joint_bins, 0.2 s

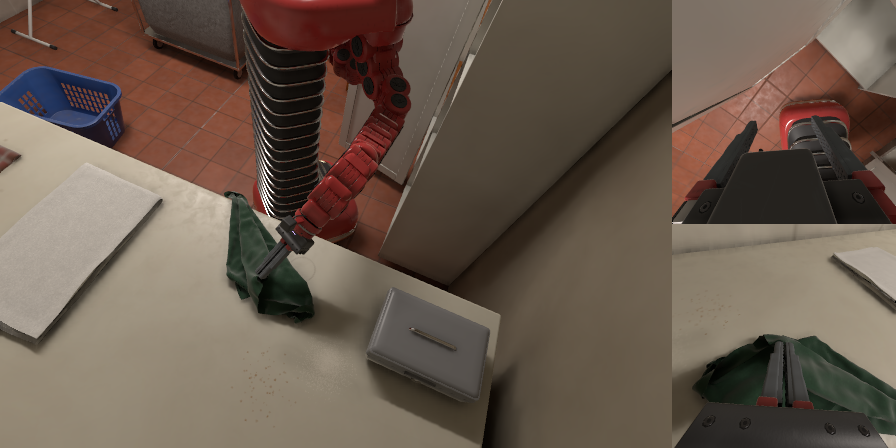R joints 82 26 29 9 -12 -24 -153, -395 -688 975, -74 -23 -63, -30 96 -1, 3. L joints -6 4 -34 36 -88 -38 -50, 406 169 697, 0 0 -100, 0 -100 0, 80. Torso joints 566. Camera -451 -1032 1750, 29 45 -84, 92 -38 12

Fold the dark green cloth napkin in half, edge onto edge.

118 117 141 139 164 120 131 11 128 128 128 128 128 128 128 255 128
